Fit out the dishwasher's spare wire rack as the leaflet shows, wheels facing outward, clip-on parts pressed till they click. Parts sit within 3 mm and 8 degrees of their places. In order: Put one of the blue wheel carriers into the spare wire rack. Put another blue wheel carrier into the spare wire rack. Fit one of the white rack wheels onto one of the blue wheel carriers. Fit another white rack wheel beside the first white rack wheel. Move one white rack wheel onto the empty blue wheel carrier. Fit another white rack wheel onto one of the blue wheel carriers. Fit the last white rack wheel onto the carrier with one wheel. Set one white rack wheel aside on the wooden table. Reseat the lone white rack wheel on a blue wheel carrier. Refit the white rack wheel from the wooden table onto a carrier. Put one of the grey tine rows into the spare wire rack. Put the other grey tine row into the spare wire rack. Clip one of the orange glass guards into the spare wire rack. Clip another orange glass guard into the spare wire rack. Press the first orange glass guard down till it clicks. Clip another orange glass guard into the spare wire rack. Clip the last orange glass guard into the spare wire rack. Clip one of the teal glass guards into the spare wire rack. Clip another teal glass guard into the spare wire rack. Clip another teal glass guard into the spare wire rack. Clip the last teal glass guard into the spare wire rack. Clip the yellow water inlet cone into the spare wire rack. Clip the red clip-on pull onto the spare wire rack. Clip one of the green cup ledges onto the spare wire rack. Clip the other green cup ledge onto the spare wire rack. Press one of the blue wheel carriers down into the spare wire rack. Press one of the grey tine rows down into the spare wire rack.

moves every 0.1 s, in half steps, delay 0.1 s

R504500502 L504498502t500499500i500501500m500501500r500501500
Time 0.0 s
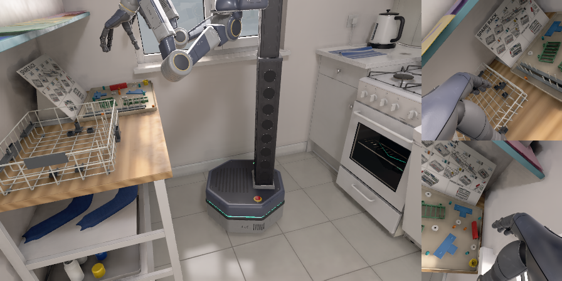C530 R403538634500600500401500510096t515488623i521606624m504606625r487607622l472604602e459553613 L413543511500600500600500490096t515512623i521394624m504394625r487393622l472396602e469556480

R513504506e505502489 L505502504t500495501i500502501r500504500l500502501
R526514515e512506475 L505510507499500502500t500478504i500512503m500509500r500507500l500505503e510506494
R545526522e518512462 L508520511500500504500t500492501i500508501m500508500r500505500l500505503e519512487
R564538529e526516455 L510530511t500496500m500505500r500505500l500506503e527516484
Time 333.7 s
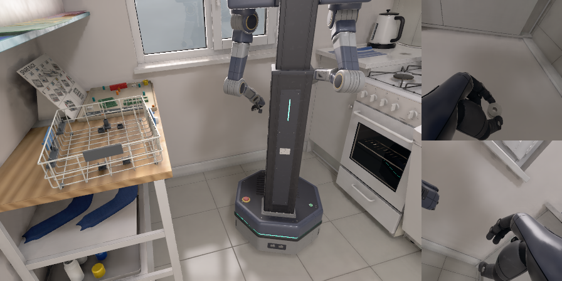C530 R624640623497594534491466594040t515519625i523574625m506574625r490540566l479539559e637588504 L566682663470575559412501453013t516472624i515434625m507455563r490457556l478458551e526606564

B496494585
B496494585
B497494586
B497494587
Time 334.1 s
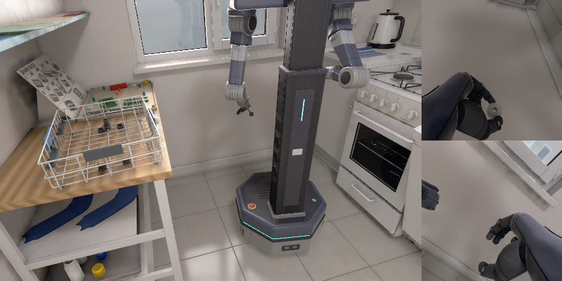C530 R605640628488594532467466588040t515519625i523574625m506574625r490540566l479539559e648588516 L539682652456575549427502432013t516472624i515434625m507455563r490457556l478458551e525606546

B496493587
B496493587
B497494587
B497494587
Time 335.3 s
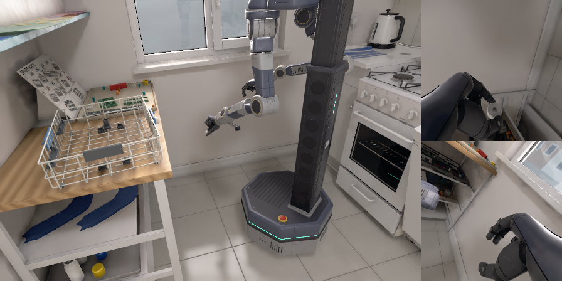C530 R550640614469594514414466539040t515519625i523574625m506574625r490540566l479539559e659588565 L486682583434575504496501400013t516472624i515434625m507455563r490457556l478458551e552606499

B497494577
B497495576
B497495574
B497495571
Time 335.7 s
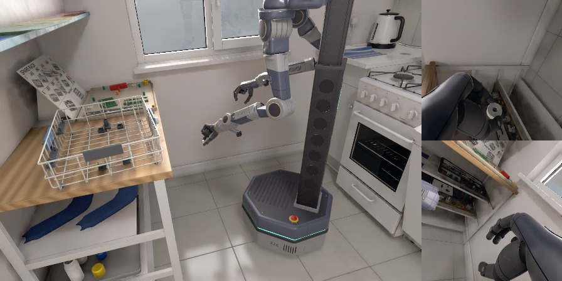C530 R537640601467594506408466518040t515519625i523574625m506574625r490540566l479539559e654588580 L482682557435575488520501402013t516472624i515434625m507455563r490457556l478458551e566606490

B497495569
B497495566
B498495563
B498495561
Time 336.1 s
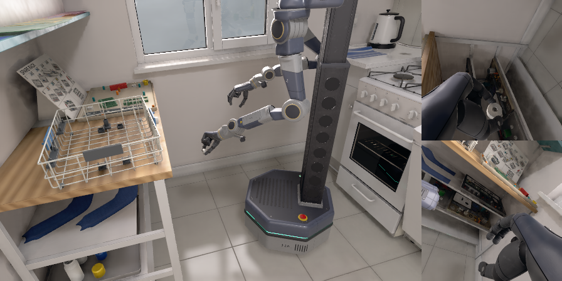C530 R529640588466594499406466498040t515519625i523574625m506574625r490540566l479539559e648588592 L484682533439575475540502408013t516472624i515434625m507455563r490457556l478458551e580606485

B497496558
B497496555
B498496552
B498497549
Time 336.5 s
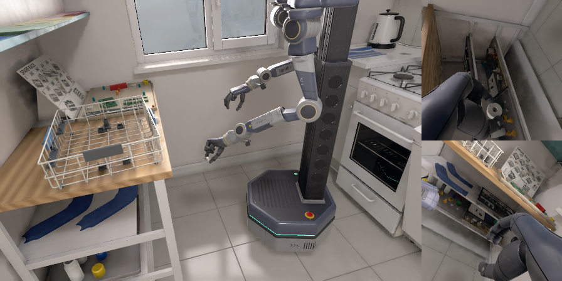C530 R524640576467594494408466482040t515519625i523574625m506574625r490540566l479539559e640588600 L490682515444575465555502416013t516472624i515434625m507455563r490457556l478458551e593606484

B498497545
B498497541
B499497538
B499498535
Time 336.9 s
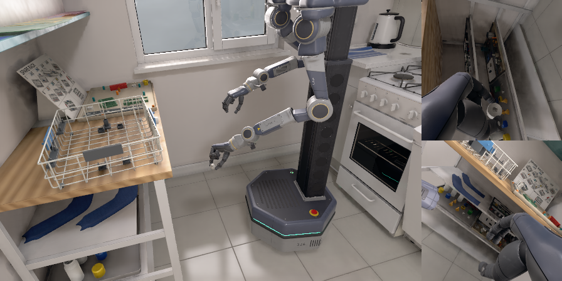C530 R521640566468594489411466470040t515519625i523574625m506574625r490540566l479539559e633588606 L496682501449575457566501425013t516472624i515434625m507455563r490457556l478458551e602606484

B499498531
B498498527
B499498523
B499498519
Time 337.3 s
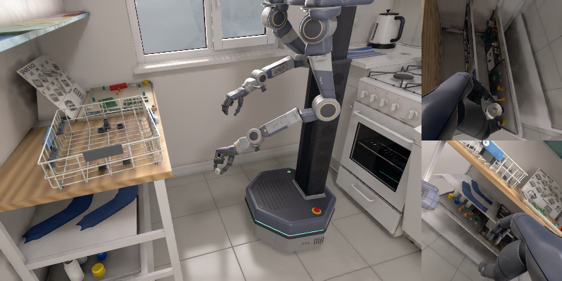C530 R520640560469594486414466462040t515519625i523574625m506574625r490540566l479539559e628588610 L501682492453575453572501431013t516472624i515434625m507455563r490457556l478458551e609606485

Lt499491498i502510497 B499499515
B499499512
B500500508
hold
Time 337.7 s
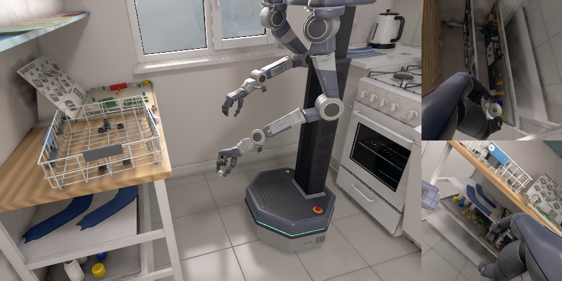C530 R520640556470594485416466458040t515519625i523574625m506574625r490540566l479539559e625588611 L504682488456575451575501434013t515473624i516435625m507455563r490457556l478458551e613606486

hold
hold
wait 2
L499498502t502490498
L497494505
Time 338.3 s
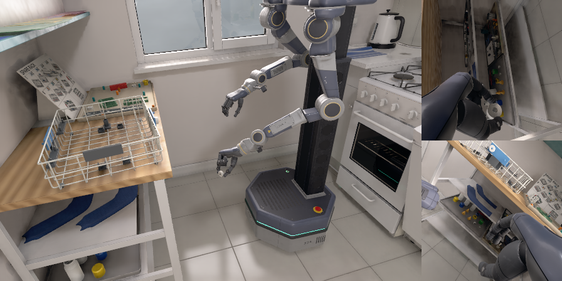C530 R520640556470594485416466458040t515519625i523574625m506574625r490540566l479539559e625588611 L504682488456575451575501434013t514473624i516435625m507455563r490457556l478458551e613606486

L493490510500498500500
L491486514
L487482518500496500500
L482476524500496500500e490504520
